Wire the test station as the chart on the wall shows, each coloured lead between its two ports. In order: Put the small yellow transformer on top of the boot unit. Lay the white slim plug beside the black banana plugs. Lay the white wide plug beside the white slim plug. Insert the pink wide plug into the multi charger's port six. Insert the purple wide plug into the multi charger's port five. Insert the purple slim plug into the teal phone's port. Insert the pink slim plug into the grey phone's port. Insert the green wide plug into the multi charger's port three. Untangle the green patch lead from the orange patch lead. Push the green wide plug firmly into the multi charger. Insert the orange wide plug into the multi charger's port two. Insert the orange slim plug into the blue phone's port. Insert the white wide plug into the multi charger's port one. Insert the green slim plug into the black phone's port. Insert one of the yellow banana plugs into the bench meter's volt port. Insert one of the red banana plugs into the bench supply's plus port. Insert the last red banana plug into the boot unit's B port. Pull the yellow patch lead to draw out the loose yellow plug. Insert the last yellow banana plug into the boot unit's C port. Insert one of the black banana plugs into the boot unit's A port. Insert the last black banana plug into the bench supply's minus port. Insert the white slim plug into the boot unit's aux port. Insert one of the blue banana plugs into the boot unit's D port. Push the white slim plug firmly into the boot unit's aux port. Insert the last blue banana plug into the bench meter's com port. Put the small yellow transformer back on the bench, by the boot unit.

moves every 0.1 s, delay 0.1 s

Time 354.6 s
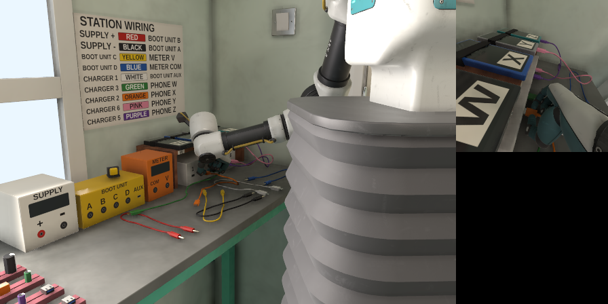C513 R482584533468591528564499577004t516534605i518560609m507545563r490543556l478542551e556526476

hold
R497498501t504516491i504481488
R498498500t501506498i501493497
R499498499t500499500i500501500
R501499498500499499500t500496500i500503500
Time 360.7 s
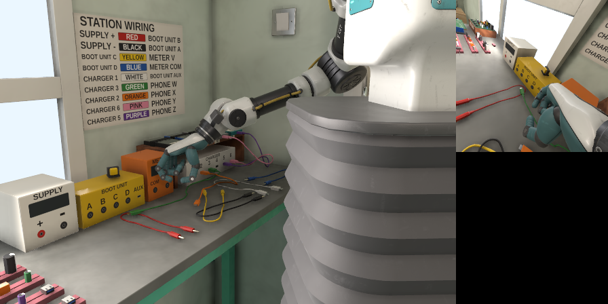C513 R467574477490596472401489499009t518530607i518564608m507544574r490540566l479539559e571504496

hold
hold
B500500499
B499502489
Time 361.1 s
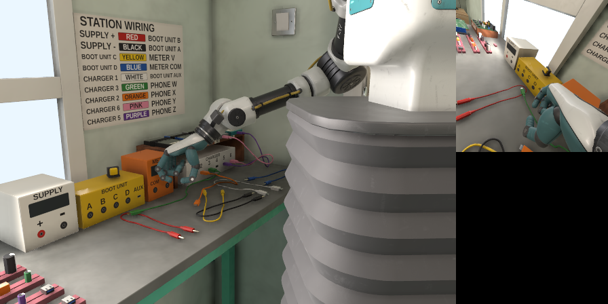C513 R467574476490595472401489498009t518530607i518564608m507544574r490540566l479539559e571504496

B498506471
B497509456
B497511450
B497509457
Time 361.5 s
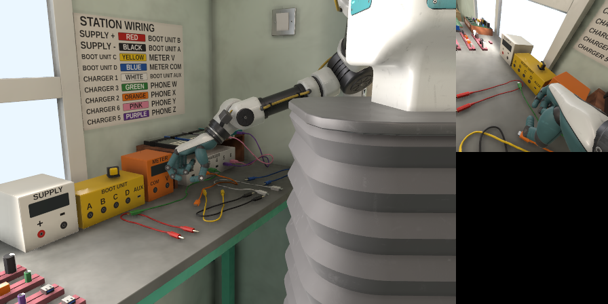C513 R474575481489595473401490505009t518530607i518564608m507544574r490540566l479539559e580504493

B498506473
hold
hold
hold
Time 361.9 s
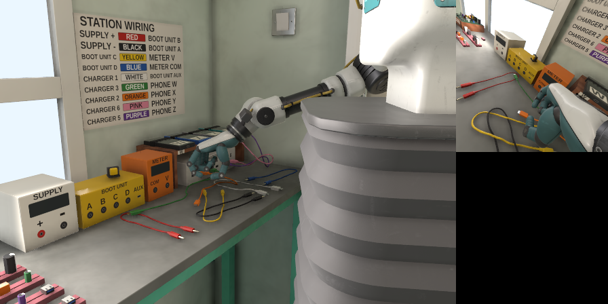C513 R485574485486596474402489514009t518530607i518564608m507544574r490540566l479539559e591504488

hold
hold
hold
hold
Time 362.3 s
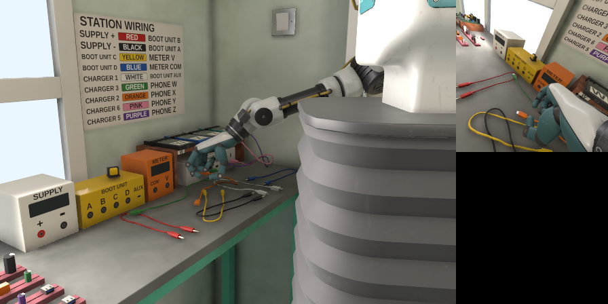C513 R484574486486595474402489514009t518530607i518564608m507544574r490540566l479539559e590504488

hold
hold
R497502501
R495505503
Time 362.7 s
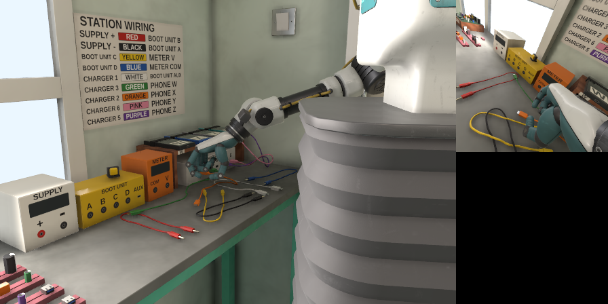C513 R484574485486595474402489514009t518530607i518564608m507544574r490540566l479539559e590504488

R491511506
R489515508
R490514507
R492510505
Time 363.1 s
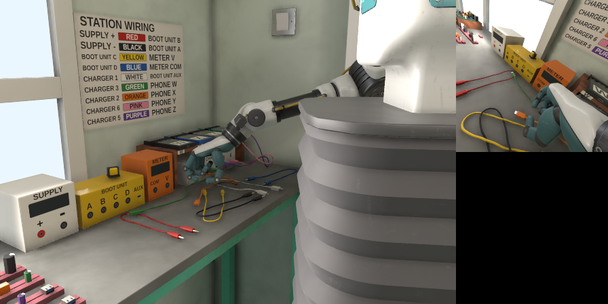C513 R482579488486595474402489514009t518530607i518564608m507544574r490540566l479539559e587510484

hold
hold
R500499499
hold
hold
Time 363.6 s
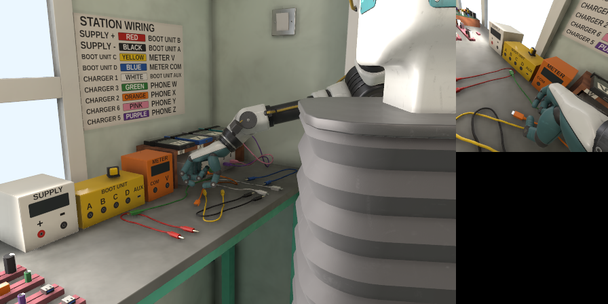C513 R480582489486595474402489514009t518530607i518564608m507544574r490540566l479539559e585514482

hold
R499505495
R498511491501501500500
R497515488
R496514488
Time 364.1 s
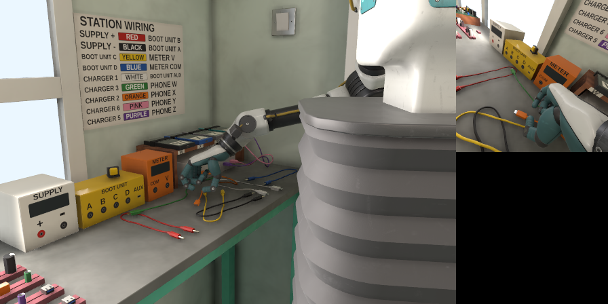C513 R479585488486596474402489514009t518530607i518564608m507544574r490540566l479539559e585516479

R497514492
R499514496
R500510499
R500506499
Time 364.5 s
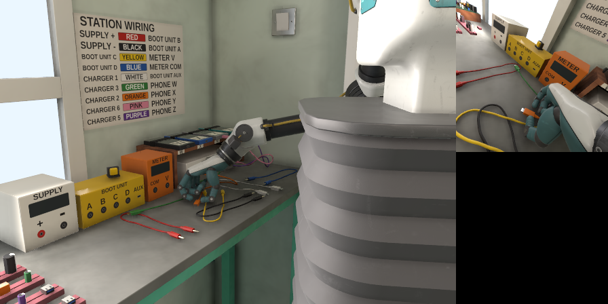C513 R479591485486596475402489514009t518530607i518564608m507544574r490540566l479539559e583522473

R500503499
Rt499499500
Rt499504501i500495500
hold
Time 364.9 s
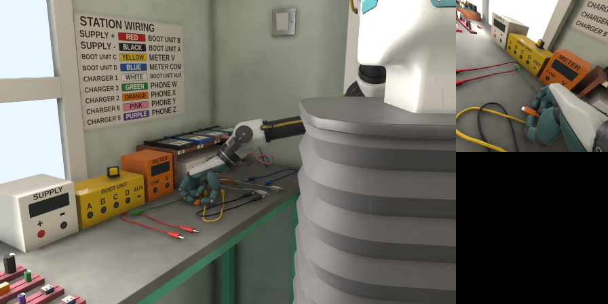C513 R479591485486596475402489514009t518531605i518564608m507544574r490540566l479539559e582523473

Ri500495500
R499502499i500495500
Rt499502501i501495500
Rt499499500i500498499
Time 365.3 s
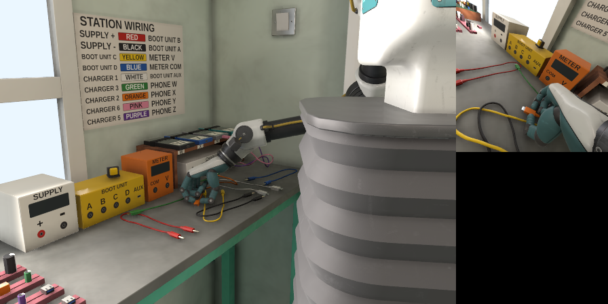C513 R479591485486596475402489514003t518534606i518558609m507544574r490540566l479539559e582523473

Rt500504499i501495497m500500498r500500498l500500499
Rt500507497i502492495m500500497r500500497l501500497
R499500499t500508498m500500497
R499497499i501492496m500500497r500500497l501501497
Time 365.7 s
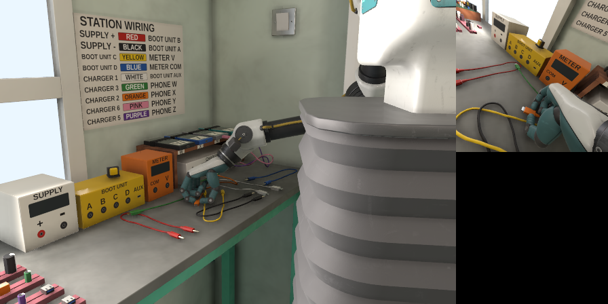C513 R479591485486596475402489514002t519534605i519557608m507544572r490540564l479539557e582523473

R499493499t500507497m500500497r500500497
R499488499t500508497m500500497l500500498
R500485498t500506498i501494497m500500497r500500497l500500498
R500482498t500503499i501495498m500500497l500500498
